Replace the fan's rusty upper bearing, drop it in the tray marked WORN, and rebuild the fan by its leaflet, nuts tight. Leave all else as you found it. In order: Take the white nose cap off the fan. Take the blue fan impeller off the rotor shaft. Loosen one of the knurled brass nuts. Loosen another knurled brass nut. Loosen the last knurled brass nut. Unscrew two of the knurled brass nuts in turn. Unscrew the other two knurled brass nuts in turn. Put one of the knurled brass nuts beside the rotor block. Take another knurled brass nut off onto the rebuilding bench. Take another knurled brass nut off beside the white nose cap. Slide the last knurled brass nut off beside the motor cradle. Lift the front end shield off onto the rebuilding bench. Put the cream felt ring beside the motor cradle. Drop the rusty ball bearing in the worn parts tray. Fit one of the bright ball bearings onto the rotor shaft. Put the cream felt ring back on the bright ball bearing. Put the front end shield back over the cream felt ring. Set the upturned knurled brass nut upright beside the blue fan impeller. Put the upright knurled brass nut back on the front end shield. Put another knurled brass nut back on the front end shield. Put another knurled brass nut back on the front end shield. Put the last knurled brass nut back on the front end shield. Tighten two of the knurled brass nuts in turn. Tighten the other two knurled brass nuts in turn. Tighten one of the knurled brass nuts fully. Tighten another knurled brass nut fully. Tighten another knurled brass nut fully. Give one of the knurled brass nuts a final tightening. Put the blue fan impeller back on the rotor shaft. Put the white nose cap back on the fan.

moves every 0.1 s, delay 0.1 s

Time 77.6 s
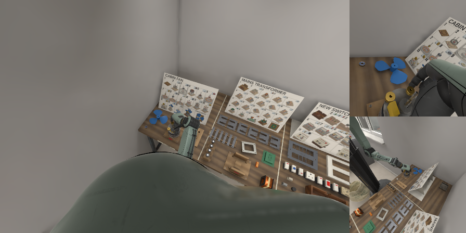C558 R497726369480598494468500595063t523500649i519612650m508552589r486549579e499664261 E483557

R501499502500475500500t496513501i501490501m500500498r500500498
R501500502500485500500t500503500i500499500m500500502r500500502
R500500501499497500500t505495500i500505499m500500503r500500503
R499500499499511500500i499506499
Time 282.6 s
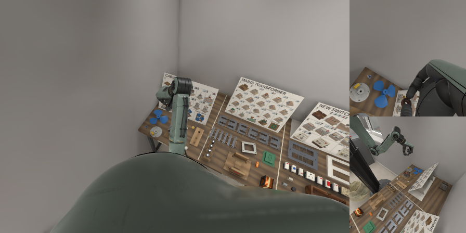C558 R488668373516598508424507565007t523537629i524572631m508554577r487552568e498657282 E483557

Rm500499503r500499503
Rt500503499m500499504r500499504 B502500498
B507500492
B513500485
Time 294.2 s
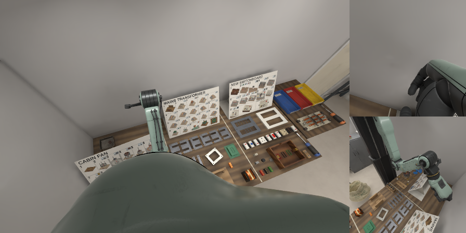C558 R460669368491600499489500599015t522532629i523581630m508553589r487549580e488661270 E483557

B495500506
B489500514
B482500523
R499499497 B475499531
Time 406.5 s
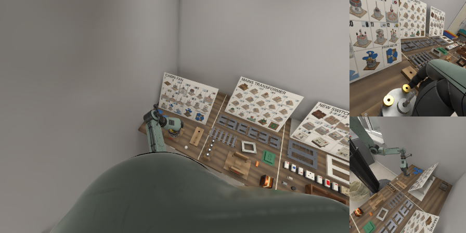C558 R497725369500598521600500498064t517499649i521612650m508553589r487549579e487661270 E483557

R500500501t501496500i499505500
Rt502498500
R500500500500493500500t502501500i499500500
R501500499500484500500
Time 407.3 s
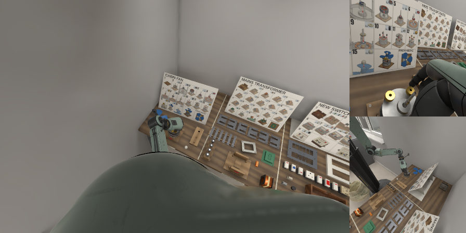C558 R498725369493598519594500533070t519496649i519617650m508553590r487549579e490664261 E483557

R501500500501482500500t500503500i500495500
Rt500506500i500492500
R500500500500505500500t500510500i500490500
R499501500500517500500t500510500i500495500
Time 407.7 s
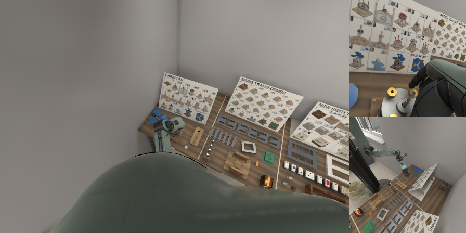C558 R498725369490598518586500551063t519500649i519610650m508553590r486549580e492665254 E483557

R498501500500523500500t500499500i500499500
R498500500500526500500t504502501i499495501m500500499r500500499
R498500501500527500500t507508501i499487501m500500496r500500497
R498500501499527500500t507515502i500483501
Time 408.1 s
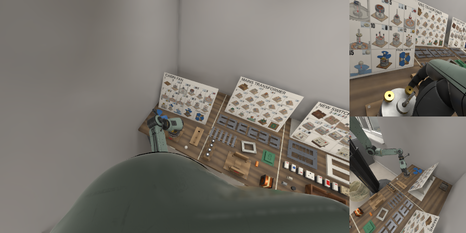C558 R498725369496598521598500520064t516499648i520611650m508553589r486549580e490664262 E483557

R498500501499519500500t502507501i500493501m500500499r500500499
Rt496498499i501504499m500500503r500500502
R500500500499495500500t494494499
R501500500500484500500t496494499i501505499
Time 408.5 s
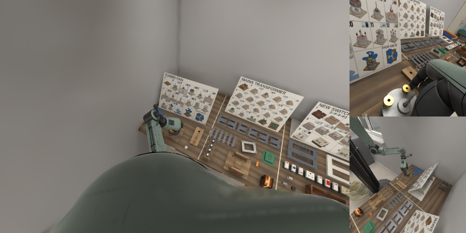C558 R497725369501598521600500499060t518502649i519609650m508553588r487549579e487661270 E483557

R502499499500477500500t498496500i501503500
R502499499500474500500t499497500i500503501
R502500499500474500500t499496500i500504501
R502501500501475500500t504499500i499500500
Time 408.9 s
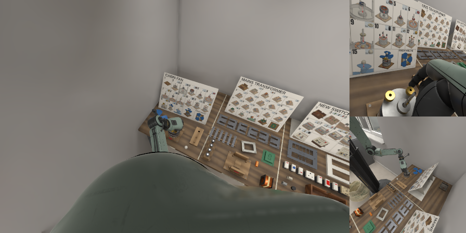C558 R498725369494598519594500533069t515496648i520615650m508553590r486549579e490664261 E483557

R501500500501481500500t504504500i499492500
R500500499t504509500i500488500
R499500500501505500500t502511500i500495500
R499501500500517500500t501505500
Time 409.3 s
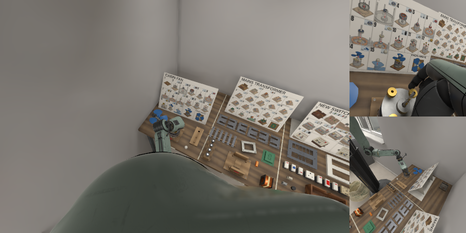C558 R498725369490598518585499552060t519501649i520608650m508553590r486549579e492665254 E483557

R498501500500524500500t501501500i500498500
R498500501500526500500t504505501i500491501m500500499r500500499
R498500501500527500500t506512502i499485501m500500496r500500496
R498500501500527500500t507518502i500481501r500500497
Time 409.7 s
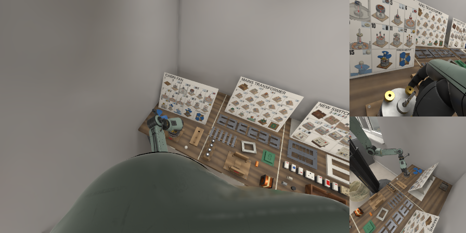C558 R498725369496598521598499520064t516499648i520611650m508553589r486549579e490664262 E483557

R499500501499520500500t502509501i500492501m500500499r500500499
Rt496497499i501504500m500500503r500500503
R500499500499495500500
R501499499500483500500t495494499i501506499
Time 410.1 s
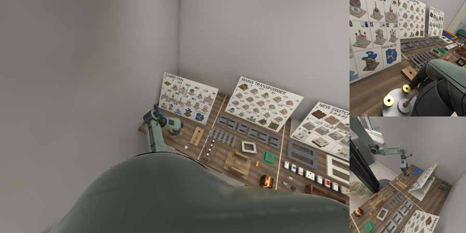C558 R498725369501598521600499499059t519503649i519609650m508553588r487549578e487661270 E483557

R502500499500476500500t498496499
R502500499500474500500t499497500i501502500
R501500500500474500500t500495500i501505500
R501500500501474500500t503499501i500501501
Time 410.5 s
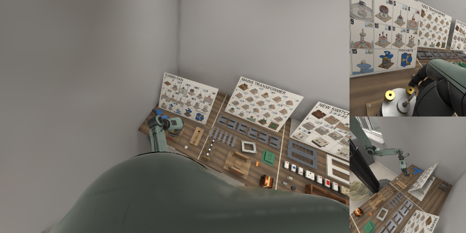C558 R498725369494598519594499533068t516497648i521614650m508553589r486549579e490664261 E483557

R501500500501482501500t504508501i499493500
R501500499t503513501i498488500
R500500500501505500500t502512500i499490500
R499501500500516500500t501503500i500497500
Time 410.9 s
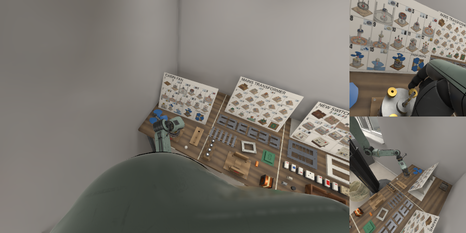C558 R498725369489598518586500551058t519503649i520608650m508553589r486549579e492665254 E483557

R498500500500523500500t502507501i500492501m500500497r500500497
R498500500500526500500t506513501i500486501m500500496
R498500500500527500500t507516501i499484501r500500496
R498500501499527499500i499484501m500500497r500500497
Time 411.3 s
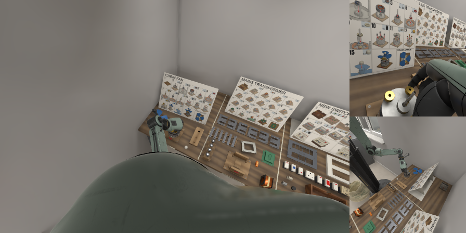C558 R498725369496598521598500521063t515500648i520611650m508553586r486549577e490664261 E483557

R499500503499520499500t503508501i500493501m500500499r500500499
R500500503500509500500t497499500i502504500m500500502r500500502
R501500501500496500500t494495499i502506499
R502499500499483500500t496495499m500500502
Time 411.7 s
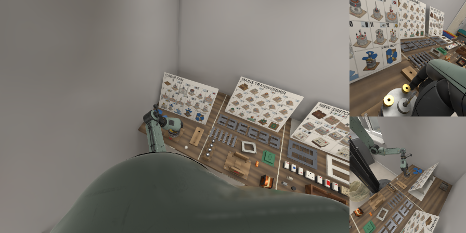C558 R498725369501598521600499499059t518503649i519609650m508553586r487549576e487661270 E483557

R502499499499476500500t498496500i501503500
R501500498500474500500t499498500i501502500
R501500499501474500500t499496500i501505500
R502500500501474501500t503500500i499501500m500500503r500499503
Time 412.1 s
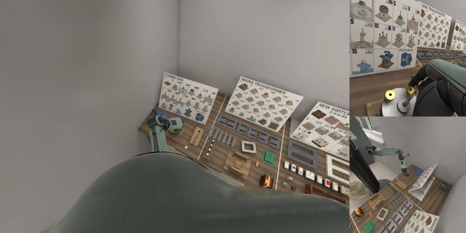C558 R498725369494598519594499533067t515497648i521614650m508553587r486549577e490664261 E483557

R501500500501481501500t504505500i498498500
R501500499501492500500t504510501i499497501
R500500500500505500500t502507500i500499500
R499501500500517500500t501504501i500494501m500500499r500500499
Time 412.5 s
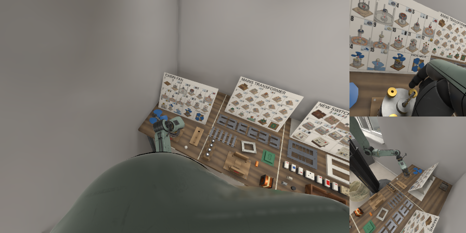C558 R498725369489598518586500552062t519502649i519614650m508553590r487548580e492665254 E483557

R498500501500524500500t501508501i500488501m500500496r500500497
R498500502500526500500t503514501i501483501r500500496
R498500502500526499500t505516501m500500496r500500496
R498500502500527499500t508516501i500486500m500500497r500500497
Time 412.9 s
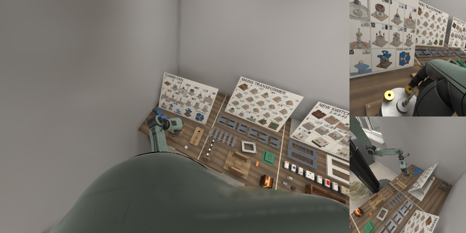C558 R498725369496598521598500520062t513501648i520610650m508553586r487548577e490664262 E483557

R499500503500520500500t504508501i500494500m500500499r500500499
Rt499499500i501504500m500500502r500500502
R501499502499496500500i501506500
R502499501500484500500t497496499i501506500
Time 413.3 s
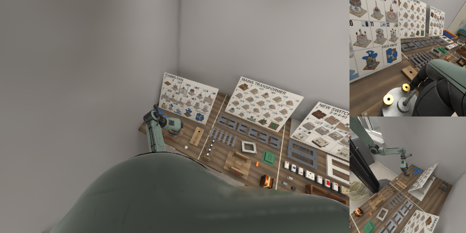C558 R498725369500598521600500499059t516503649i519609650m508553586r487548576e487661270 E483557

R502500499500476500500t498497500
R502500498500474500500t499498500i501502500
R502500499501474500500t499497500i501504500
R501500500501474500500t500498500
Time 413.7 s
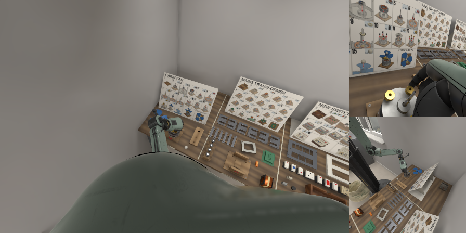C558 R498725369493598519594500533066t514498648i520614650m508553587r487548577e490664261 E483557

R501500500501481500500t502498500i500502500m500500501r500500501
R501499500501492500500t504499500m500500502r500500502
Rt504499500
Rt503500500i499500500m500500502
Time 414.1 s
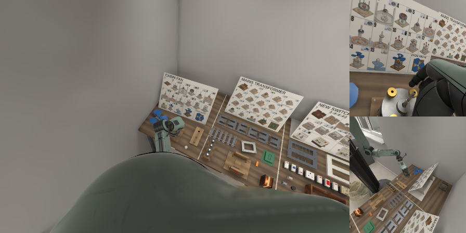C558 R498725369489598518585499553070t516496648i520617650m508553588r487548578e492665254 E483557

Rt503502501r500500501
Rt502505501i499496500
R500501499t501508500i500492500
Rt500511500i500490500
